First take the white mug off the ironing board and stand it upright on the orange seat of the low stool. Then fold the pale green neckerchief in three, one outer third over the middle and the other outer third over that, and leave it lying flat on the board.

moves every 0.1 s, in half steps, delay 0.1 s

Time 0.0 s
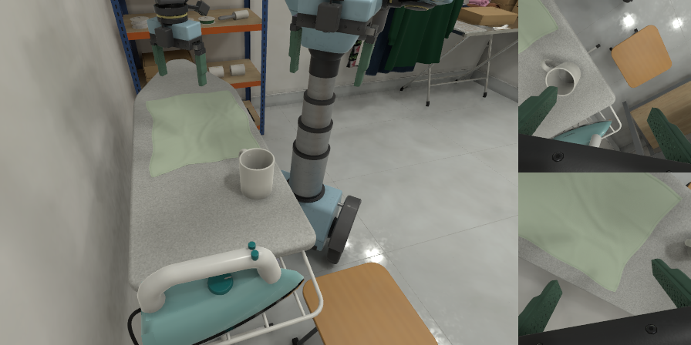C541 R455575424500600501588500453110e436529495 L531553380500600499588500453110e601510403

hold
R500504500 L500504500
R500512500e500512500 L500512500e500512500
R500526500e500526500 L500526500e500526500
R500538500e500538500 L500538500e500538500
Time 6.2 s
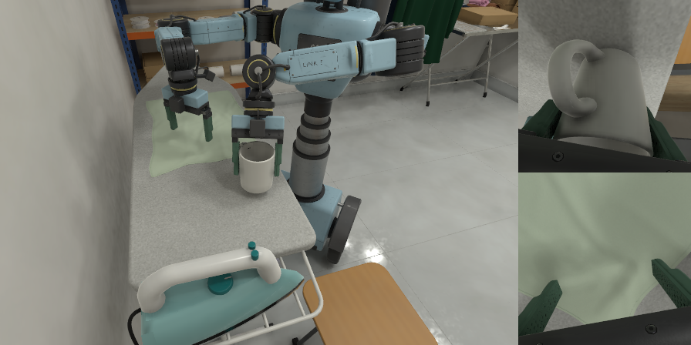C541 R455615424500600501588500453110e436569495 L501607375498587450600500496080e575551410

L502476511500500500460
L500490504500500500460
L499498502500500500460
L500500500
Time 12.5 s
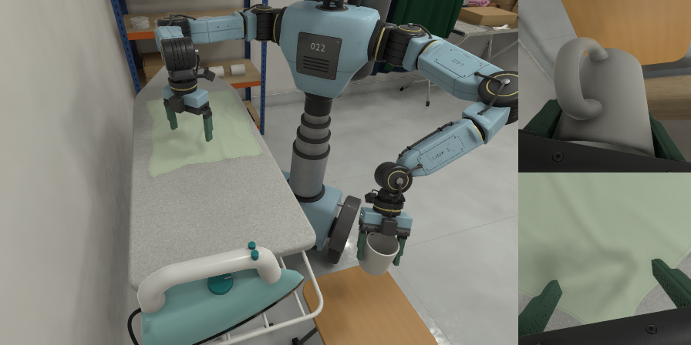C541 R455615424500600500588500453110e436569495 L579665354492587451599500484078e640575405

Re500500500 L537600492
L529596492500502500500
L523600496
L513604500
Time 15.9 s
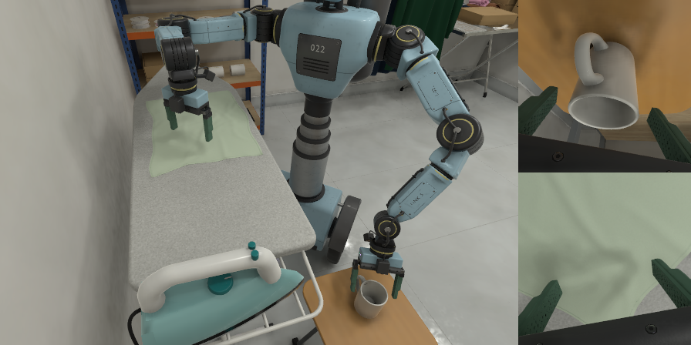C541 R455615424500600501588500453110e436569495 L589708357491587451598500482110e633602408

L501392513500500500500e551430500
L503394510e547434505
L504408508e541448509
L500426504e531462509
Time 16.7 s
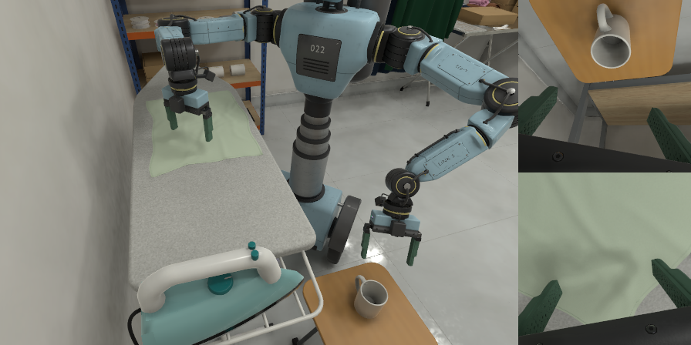C541 R455615424500600501588500453110e436569495 L589674362491587451598500482110e650582410

L500500500
R500494500 L500494500
R500484500e500484500 L500484500e497482497
R500474500e500472500 L500474500e496470499
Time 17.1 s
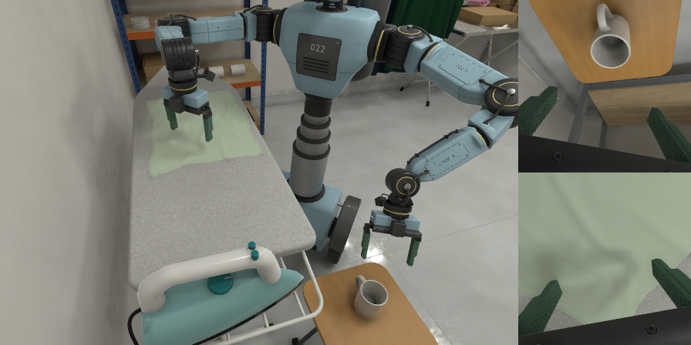C541 R455615424500600501588500453110e436569495 L590674362491587451598500482110e650581410

R500466500e500464500 L498466499e498464499
R500458500e500458500 L500458500e502460501
R500452500e500458500 L502454501e504460501
R500456500e500460500 L502456501e504460501
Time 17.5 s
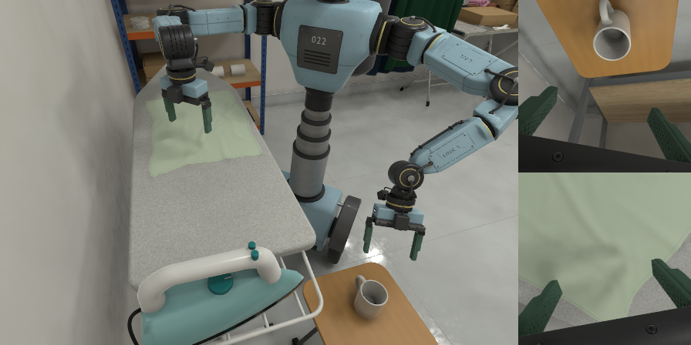C541 R455607424500600501588500453110e436561495 L589667362491587451598500482110e650574410

R500460500e500464500 L500460500e500462500
R500464500e500464500 L500464500e498464499
R500464500e500462500 L500464500e498464499
R500464500e500462500 L500464500e498464499
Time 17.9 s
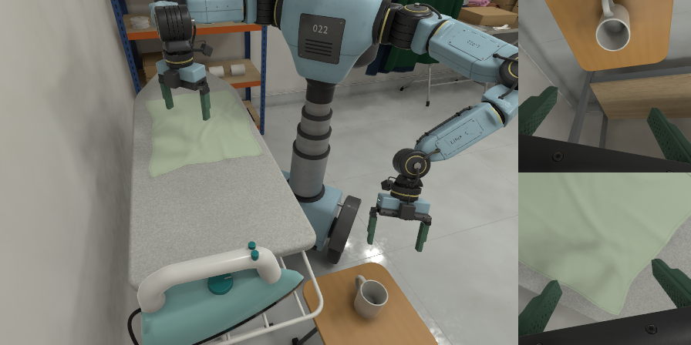C541 R455598424500600501588500453110e436552495 L590657362491587451598500482110e650565410

R500460500e500460500 L500460500e500462500
R500464500e500464500 L500464500e498464499
R500462500e500464500 L500464500e500464500
R500462500e500462500 L498462499e500462500
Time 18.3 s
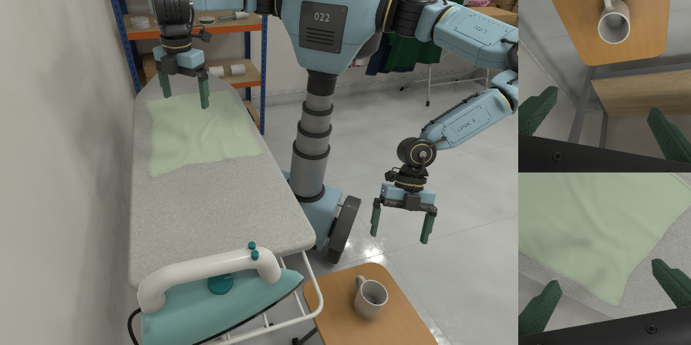C541 R455590424500600501588500453110e436544495 L590650362491587451598500482110e650557410

R500462500e500462500 L500462500e500462500
R500464500e500464500 L500464500e498462499
R500462500e500462500 L500462500e498460499
R500460500e500458500 L500460500e498458499
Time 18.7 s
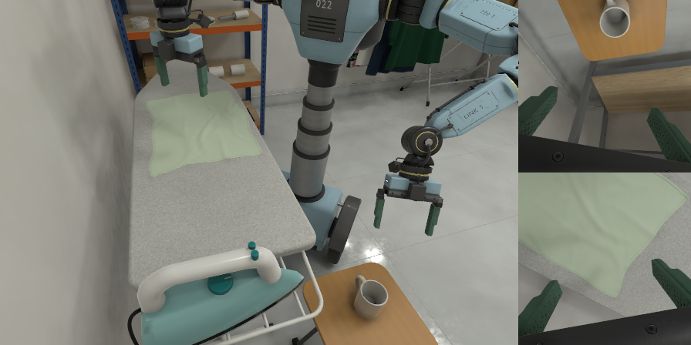C541 R455581424500600501588500453110e436536495 L589641362491587451598500482110e650549410

R500458500e500456500 L500458500e500458500
R500458500e500456500 L500456500e500458500
R500458500e500458500 L500458500e500458500
R500458500e500460500 L500460500e500460500
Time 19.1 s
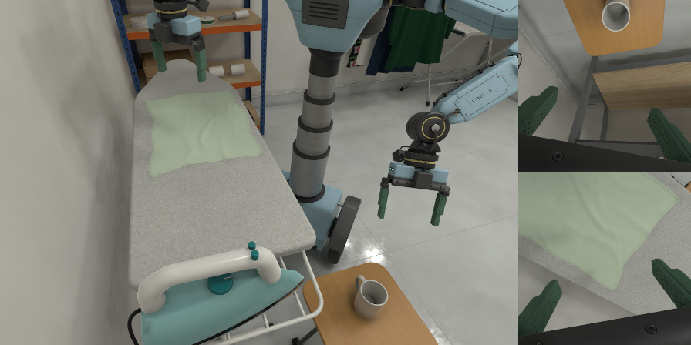C541 R455572424500600501588500453110e436526495 L589631362491587451598500482110e650539410

R500460500e500460500 L500460500e500460500
R500462500e500460500 L500462500e500460500
R500468500e500464500 L500468500e496464499
R500478500e500472500 L500480500e494472498
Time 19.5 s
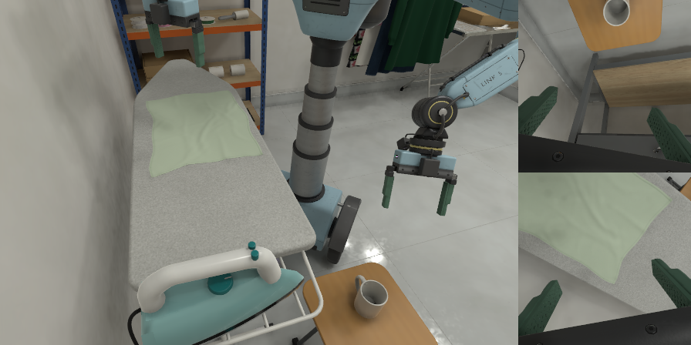C541 R455563424500600501588500453110e436518495 L589623362491587451598500482110e650530410

R500490500 L500490500
hold
hold
hold
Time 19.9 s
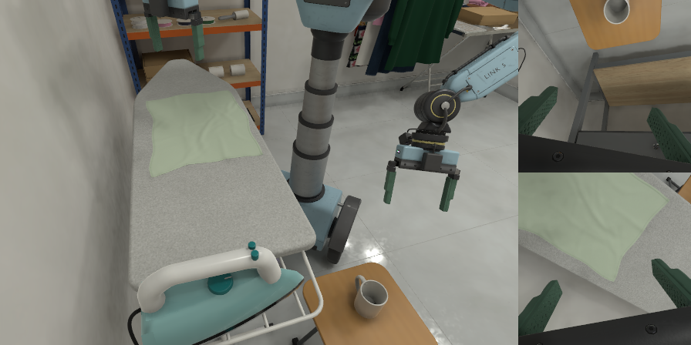C541 R455561424500600501588500453110e436514495 L589620362491587451598500482110e649527410

hold
R499500502500502500487 L499498502500502500489
R495504507499512502500 L489496511500512496500
R491510512499524502479 L480496525501524492483
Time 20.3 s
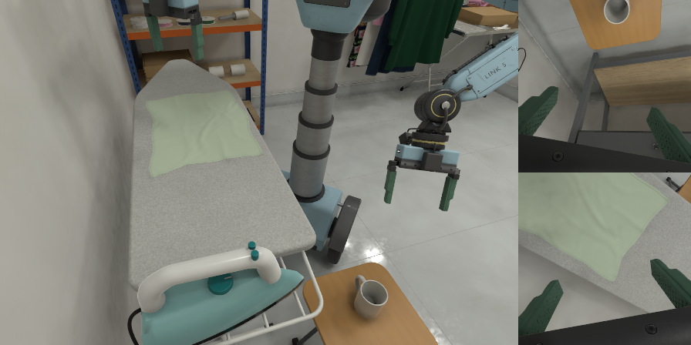C541 R455560424500600501588500452100e436514496 L589620362491587451598500482101e650527410

R487514517497532501500 L473496533502532490500
R485516518497536503480 L470496536500536489486e502500501
R485514518497536503500 L470494536500536487500e498504499
R487514519497536503480 L472496536502536488486e493496495
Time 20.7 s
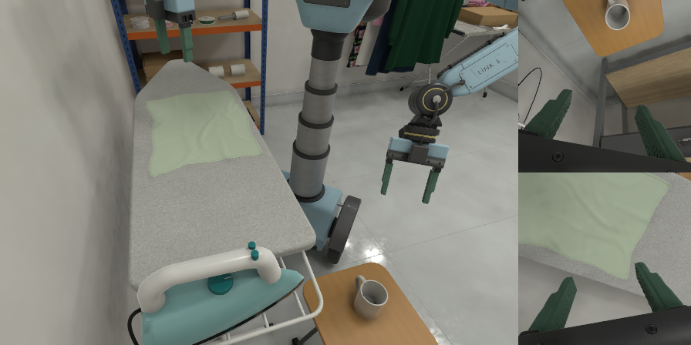C541 R452563428498600499575501434065e434515500 L584619368486588454592493460071e649526409

R487516519499538504500 L470496536502536490500
R487516519499538504479 L470494536500536489485
R486516520497536503500 L471496538500538489500e493502497
R486516520497536503496 L471496538500538489485e494504498
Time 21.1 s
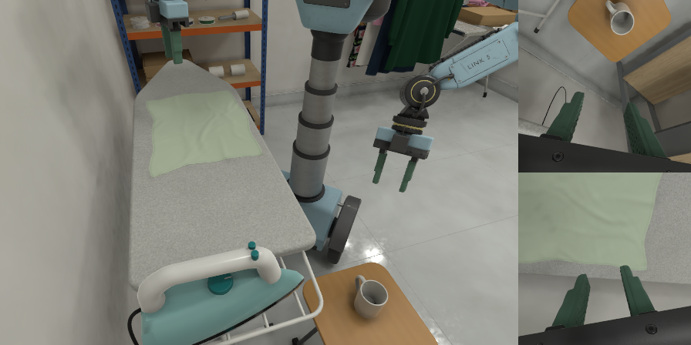C541 R449566432495600498553501415031e431517504 L578618376482589459577486437043e647525408

R487516519495536502500 L472496536500536489500e489498494
R485516518495536502500 L470494536499536491500
R484516520497538503500 L469494538499536491500
R486516520497538503500 L471496538499536491500e483504494
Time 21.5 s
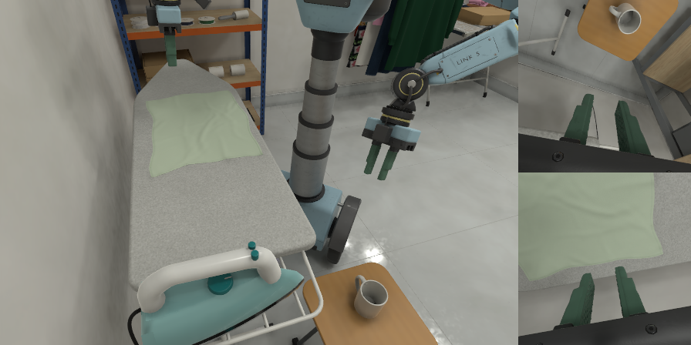C541 R446570436492600497528499404027e429519509 L571617385478591464554480418028e645525407

R487516519495536502500 L472496536496536492500e491508497
R487516519493536502500 L471496538498538493500e487504495
R485516518495536502500 L470494536498538493500e482494491
R487516519495536502500 L470494536496538494500e480492490
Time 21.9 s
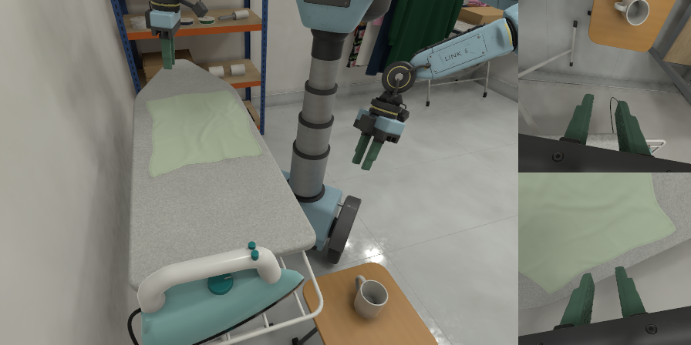C541 R444573440489599496503497400027e428520514 L566616392475591468532477408028e642526406

R485516518493538502500 L471496538496538494500e476490489
R486514520493536502500 L471496538496536494500e474496490
R486516520493536502500 L469494538495538496500e485504494
R487516519493536502500 L472494536495538496500e484508496
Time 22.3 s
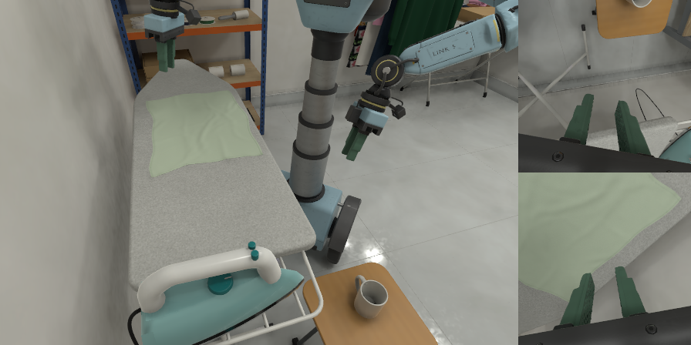C541 R441577444486599495475492403027e427522519 L559615400471592473503473404028e636525404

R487516519493536502500 L472494536495538496500e479504494
R487516519493536502500 L471496538495536496500e471498491
R484516520493536502500 L469496538494536498500e467492490
R484516520493536502500 L469494538494538498500
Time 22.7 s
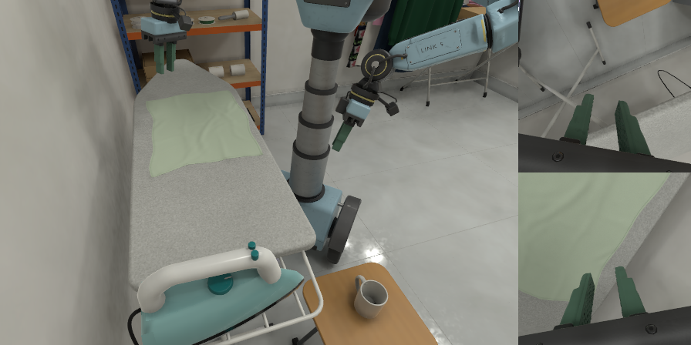C541 R437581449483598494447486416027e426523524 L552614409467592479471469409028e632525402

R486516520491536501500 L471494538492538499500
R487514519491536501500 L472494536492536499500
R487514519491536501500 L472494536494536500500
R487516519491536501500 L470494536494538500500e477510498
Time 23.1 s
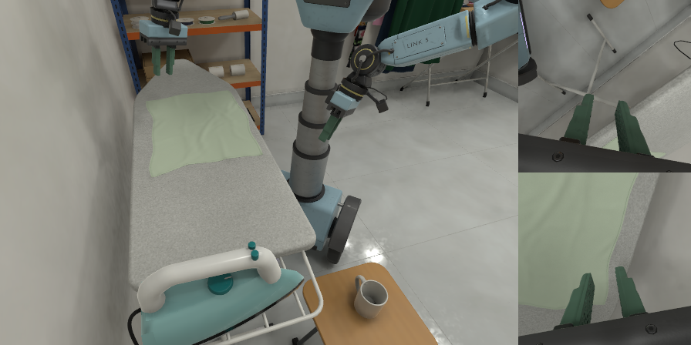C541 R434584453480598493427480435027e425525529 L546613417463591484447465423028e624524401

R486516520491536501500 L472496536491538501500
R484514520491536501500 L471496538491536501500
R487516519489536500500 L469494538491536501500
R485516518489536500500 L469494538490536503500
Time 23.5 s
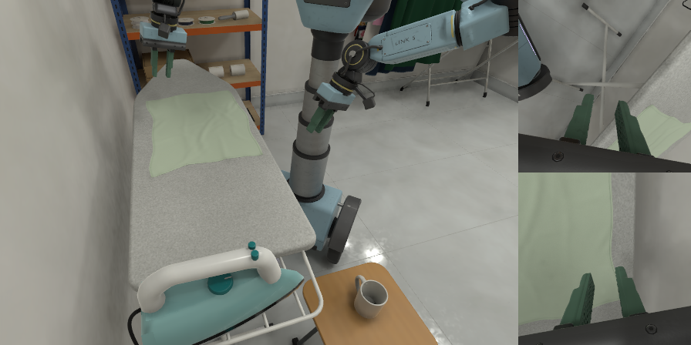C541 R431587457477597492412476459027e425526533 L540612426459590490428461443028e618525400

R486516520489536500500 L471494538490538503500
R486514520489536500500 L472494536490536503500
R487514519489534500500 L472494536488536504500
R484516520489534500500 L471494538488536504500
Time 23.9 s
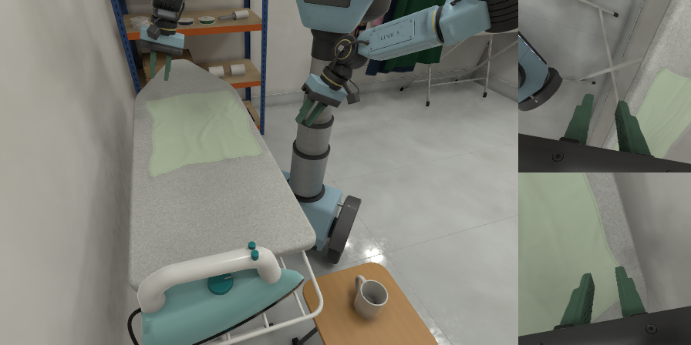C541 R428591461474596491404473487027e425527538 L533610434455589496416456468028e609523399

R486516520489536500500 L471494538490536505500
R486516520489536500500 L471494538489536507500
R487514519487534500500e501496520 L472494536487536506500
R487514519487534501500e501494520 L472494536487534506500
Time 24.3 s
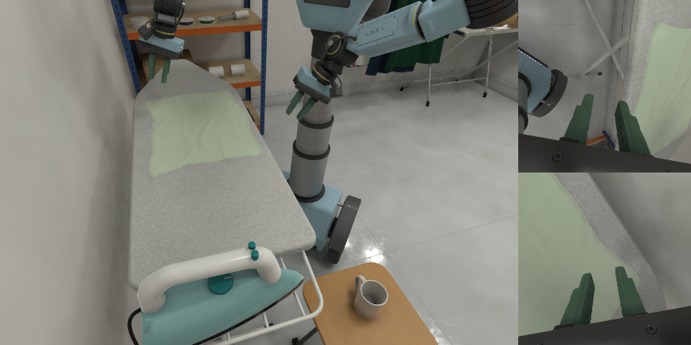C541 R425594466471595490405473516027e426528543 L527609442451587501413451497028e601522400

R484514520487534501500 L469494538487534506500
R486516520487534500500 L471494538488534508500
R486514520487536500500 L472494536486536508500
R486514520487536500500 L472494536486534508500
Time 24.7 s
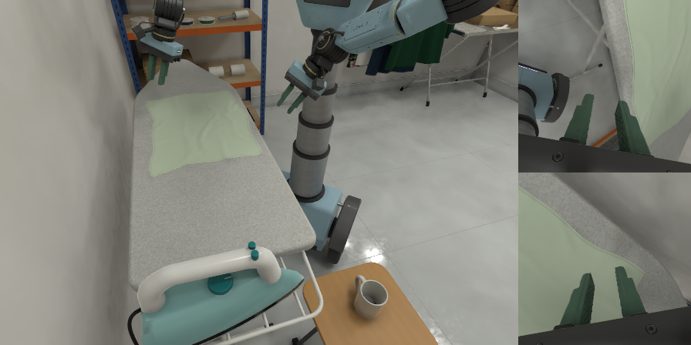C541 R422597470468594489413475542027e426527547 L520608450448585505418448524028e591520402

R483514522485534499500 L471494538486534510500
R483514522487532500500 L472496536486532510500
R491508512492520499500 L483498522492520505500
L495498507
